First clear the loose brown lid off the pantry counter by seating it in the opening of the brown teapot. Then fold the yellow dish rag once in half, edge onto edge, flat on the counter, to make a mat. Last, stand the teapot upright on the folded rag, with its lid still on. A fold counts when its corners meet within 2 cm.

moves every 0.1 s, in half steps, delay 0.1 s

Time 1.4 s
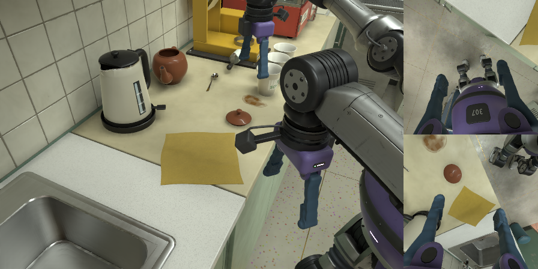C539 R535596441500600500531500405100e591559496 L536602336500600500469500595100e575563268

hold
R499500498
R500502494496500499500
R504506484491502498500e502498499
R504508472487504498500e504490499
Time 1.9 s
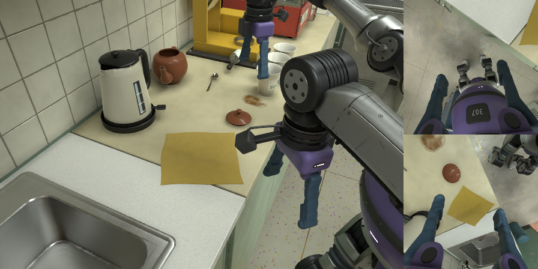C539 R535596440500600497530497405100e591559496 L536602336500600500469500595100e575563268

R507510460482508495500e502494499
R508510450475510493500e502496499
R510510441469512492500e508490500
R514506432464518490500e508492500
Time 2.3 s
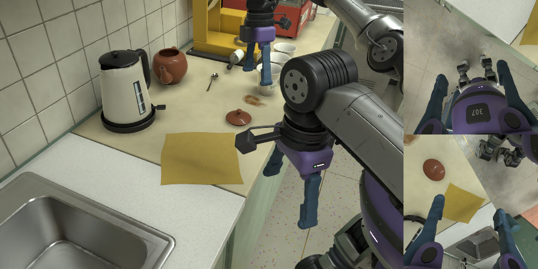C539 R537599429504598479522478405100e591557496 L536602336500600500469500595100e575563268

R514502425461522486500e506494500
R512496419458528483500e508490500
R507488417452534478500e510488499
R501480416449542475500e510490499
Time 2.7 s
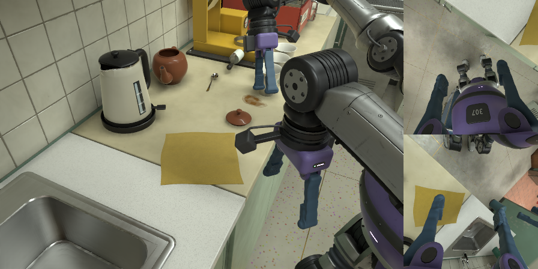C539 R539598412508585448498448415100e593555496 L536602336500600500469500595100e575563268

R492472421448548471500e512486499
R479466429449554467500e515482500
R464464442450562463500e512486499
R450466458450568458500e515488500
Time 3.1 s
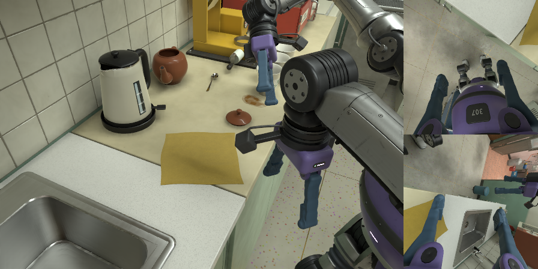C539 R535591396498558419453428449100e595552495 L536602336500600500469500595100e575563268

R436470479452574456500e516486499
R425480501454578455500e516486497
R417496524457582452500e516486497
R416514547460584449500e514488498
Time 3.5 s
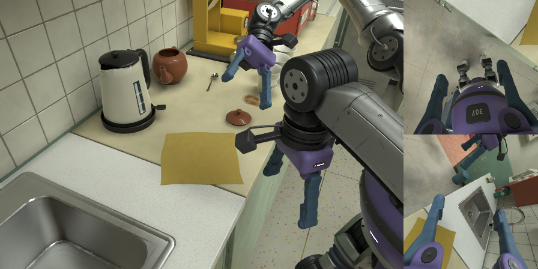C539 R520587396464535414418444512100e598549495 L536602336500600500469500595100e575563268

R420534569466586447500
R432550588470588448500
R451566604475588449500
R471576615479586450500e515486496
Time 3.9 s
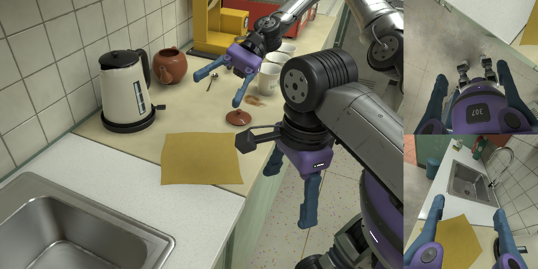C539 R505598414429539441432486572100e601546494 L536602336500600500469500595100e575563268

R491584619484584453500e513488496
R514588619489580453500e512486497
R535584615494576456500e512486497
R551578606496570457500e508488493
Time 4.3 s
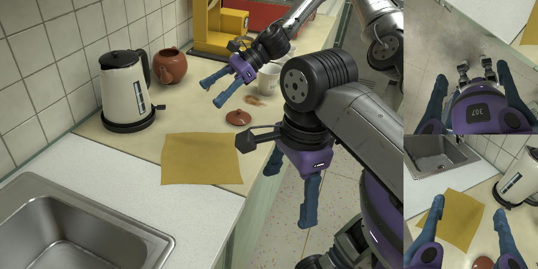C539 R507616440423562482485510598100e604543494 L536602336500600500469500595100e575563268

R561572595499564461500e507490496
R566562583502558464500e505492496
R568550570504550470500e505492496
R564540556505542474500e504494499
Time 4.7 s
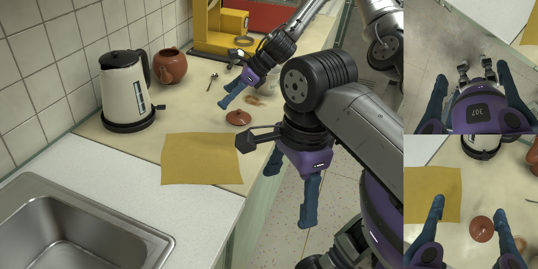C539 R521630458441580512530508595100e606542493 L536602336500600500469500595100e575563268

R556530544504534478500e504496499
R545522533503526482500e502496499
R531512522502518487500e502498499
R518506511
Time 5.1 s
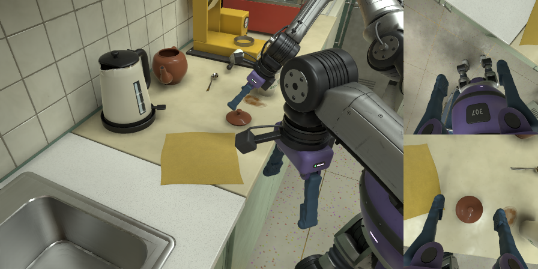C539 R531635465456586525550501587100e607541493 L536602336500600500469500595100e575563268

R507502504501502498500
hold
hold
R500502500500500500460
hold
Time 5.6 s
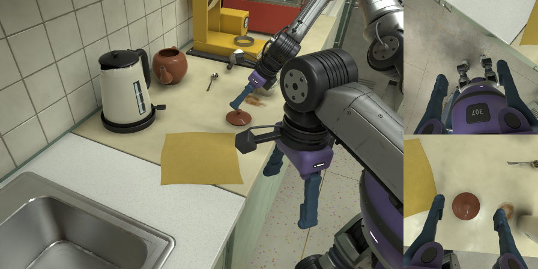C539 R532635466457587525550500586100e607541492 L536602336500600500469500595100e575563268

hold
hold
hold
hold
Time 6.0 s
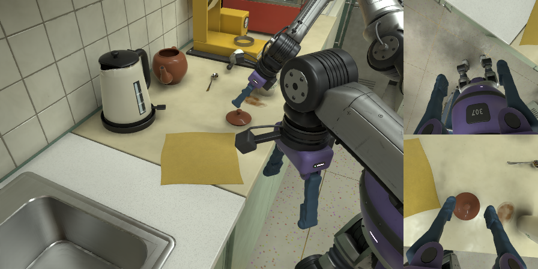C539 R532635466457587525551500586060e607541492 L536602336500600500469500595100e575563268

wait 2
R496516499500500500492
R494532500
R492540502
R492542502
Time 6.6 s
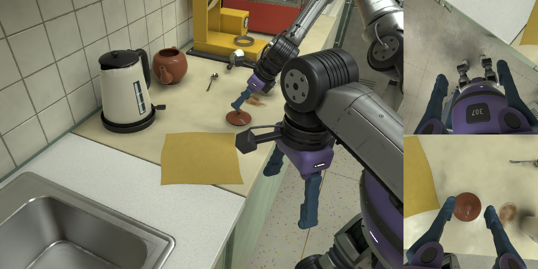C539 R531640466457587525550500586054e603545494 L536602336500600500469500595100e575563268

R494538500
R494528500
R496516501
hold
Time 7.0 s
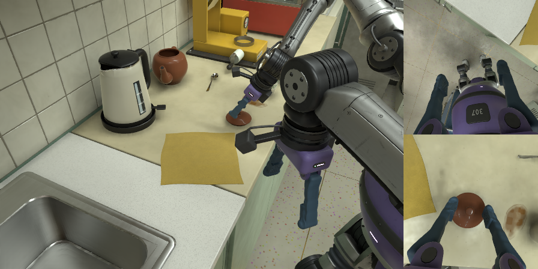C539 R530647466457587525551500586052e599550495 L536602336500600500469500595100e575563268

hold
hold
R500500500500500500460
R500500500500500500460
R500500500500500500460
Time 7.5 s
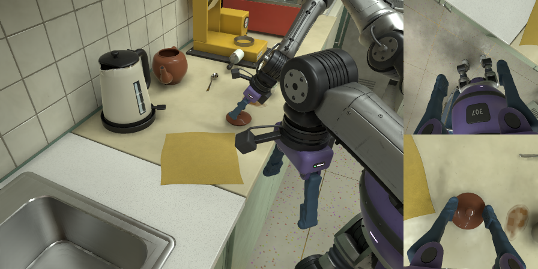C539 R530647466457587526551500586050e599550495 L536602336500600500469500595100e575563268

R500500500500500500460
R500500500500500500470
hold
R497486503
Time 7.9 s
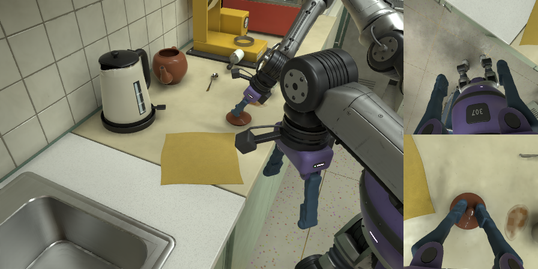C539 R530647466457587526551500586017e599550495 L536602336500600500469500595100e575563268

R492464509
R488440516500502500500
R482420524e539454485
R475412530500502500500e541456484
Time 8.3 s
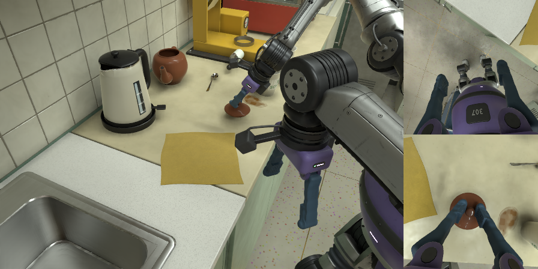C539 R527635470457587526551500586017e605542493 L536602336500600500469500595100e575563268

R469414538500504500500
R463424546500504500500
R455434555500504500500
R450446564500504500500
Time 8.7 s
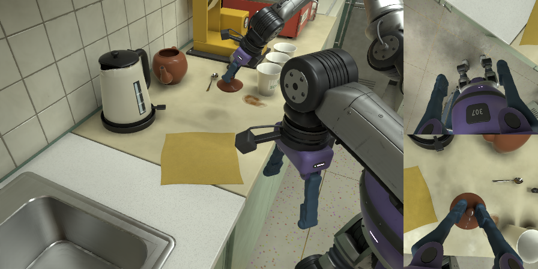C539 R519618480458587527554500584017e610535490 L536602336500600500469500595100e575563268

R445460570500506500500
R442474573500506500500
R441486575501506502500
R439494576501506502500
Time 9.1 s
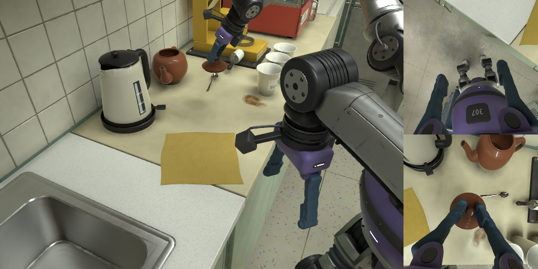C539 R506612496460587528557500582017e604539492 L536602336500600500469500595100e575563268

R439498578502506501500
R439500578502506501500
R437500578502506501500
R443500570502506501500
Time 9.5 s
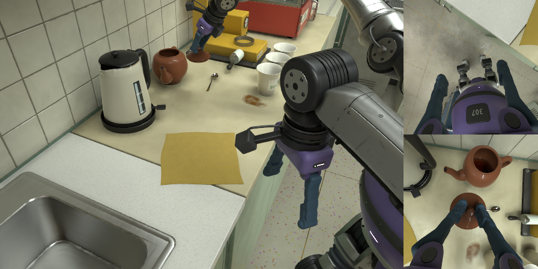C539 R493611513461587530561500579017e594551495 L536602336500600500469500595100e575563268

R453500559
R459498551502504501500e461558501
R463500546e461542495
R470502542502504501500e463510488
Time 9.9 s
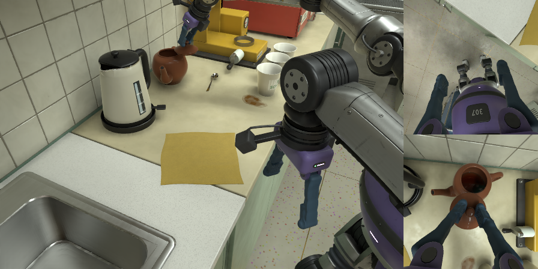C539 R484611525462587531563500578017e584563495 L536602336500600500469500595100e575563268

R477500529
hold
hold
hold
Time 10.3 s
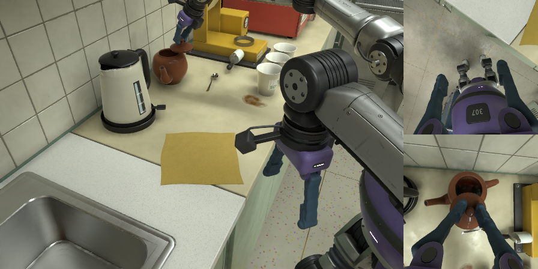C539 R481611528461586532564500577017e580562493 L536602336500600500469500595100e575563268

hold
R484502511
R469502522e452468470
R459504524e438470460
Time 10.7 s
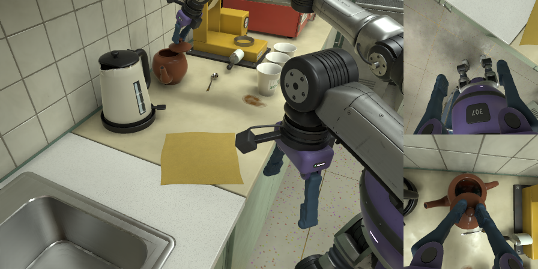C539 R478612531462587532564500577017e575558490 L536602336500600500469500595100e575563268

R457502523500500500500e428486454
R455506525e422508447
R464514519e440520457
R481526507501500502500
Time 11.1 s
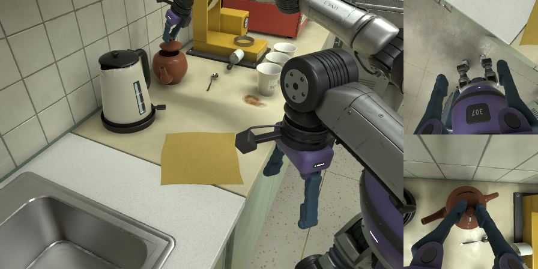C539 R469614536462587532564500577017e560559480 L536602336500600500469500595100e575563268

R493524504
R499518502
R500514500
R500512500
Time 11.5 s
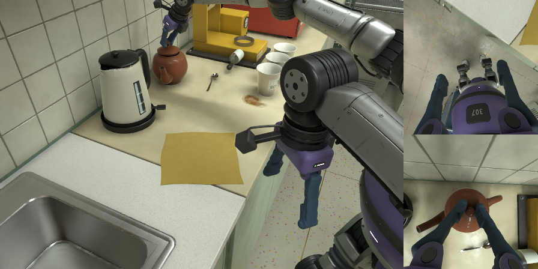C539 R468618536461587532564500577017e559562479 L536602336500600500469500595100e575563268

R500510500
R500508500
hold
hold
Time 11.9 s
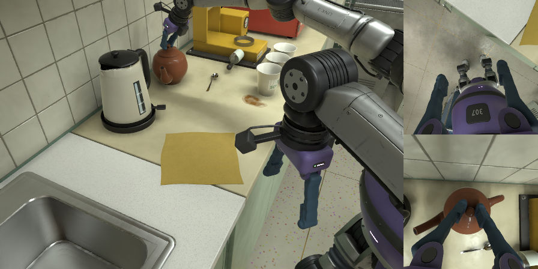C539 R468620536461586532564500577017e558562479 L536602336500600500469500595100e575563268

R500502500500500500526
hold
hold
hold
hold
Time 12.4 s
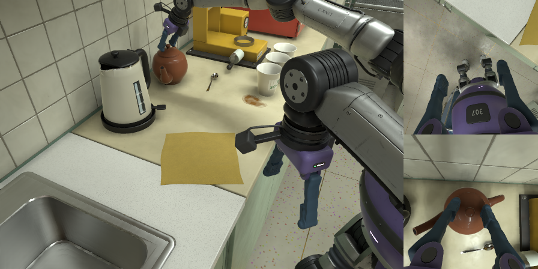C539 R468620536461586532564500577043e558562479 L536602336500600500469500595100e575563268

hold
R503492497
R510470493
R520452482
R527452463499498498500e558470533
